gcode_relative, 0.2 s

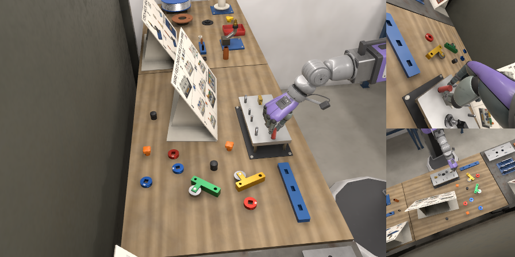R 665 -38 102, 2 -20 -98, 96 26 -4, 0, tips 15 35 122, 16 61 122, 7 33 73, -8 29 66, -17 31 58. Base. Camera 1060 698 834, -12 -74 -67, -98 20 -5

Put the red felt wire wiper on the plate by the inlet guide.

G91 G1 X-0.1 Y0.1 Z-1.2
